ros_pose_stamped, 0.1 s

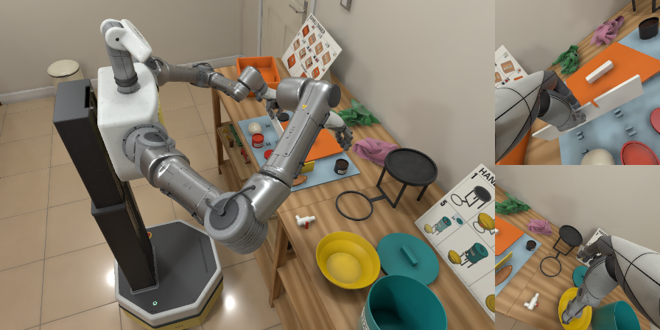R 554 -331 1242, 0 0 -100, 100 0 0, 104, tips 9 -10 133, 25 112 135, 7 113 135, -11 113 131. L 602 165 961, 0 0 -100, -100 -6 0, 0, tips 17 -43 134, 19 -59 135, 7 -48 69, -11 -45 61. Base. Camera 144 -972 1919, 20 66 -72, 96 -28 0
right_pose: {position: {x: 0.5536, y: -0.3313, z: 1.2415}, orientation: {x: -0.707, y: -0.707, z: 0.001, w: 0.000}}
right_gripper: {position: 0.1037}
right_thumb: {thumb_x: 0.0088, thumb_y: -0.0099, thumb_z: 0.1331}
right_index: {index_x: 0.0249, index_y: 0.1122, index_z: 0.1349}
right_middle: {middle_x: 0.0065, middle_y: 0.1127, middle_z: 0.1353}
right_ring: {ring_x: -0.0114, ring_y: 0.1131, ring_z: 0.1313}
left_pose: {position: {x: 0.6020, y: 0.1654, z: 0.9608}, orientation: {x: 0.727, y: -0.687, z: 0.000, w: 0.001}}
left_gripper: {position: 0.0000}
left_thumb: {thumb_x: 0.0172, thumb_y: -0.0425, thumb_z: 0.1340}
left_index: {index_x: 0.0186, index_y: -0.0585, index_z: 0.1352}
left_middle: {middle_x: 0.0068, middle_y: -0.0476, middle_z: 0.0693}
left_ring: {ring_x: -0.0109, ring_y: -0.0452, ring_z: 0.0612}
base: {forward: 0.0000, left: 0.0000, turn_left: 0.000}

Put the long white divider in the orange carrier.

right_pose: {position: {x: 0.5535, y: -0.3314, z: 1.2415}, orientation: {x: -0.707, y: -0.707, z: 0.001, w: 0.000}}
left_pose: {position: {x: 0.6036, y: 0.1760, z: 1.0030}, orientation: {x: 0.724, y: -0.690, z: -0.005, w: 0.000}}
left_thumb: {thumb_x: 0.0182, thumb_y: -0.0553, thumb_z: 0.1300}
left_index: {index_x: 0.0196, index_y: -0.0472, index_z: 0.1307}
left_middle: {middle_x: 0.0068, middle_y: -0.0482, middle_z: 0.0680}
left_ring: {ring_x: -0.0109, ring_y: -0.0450, ring_z: 0.0612}
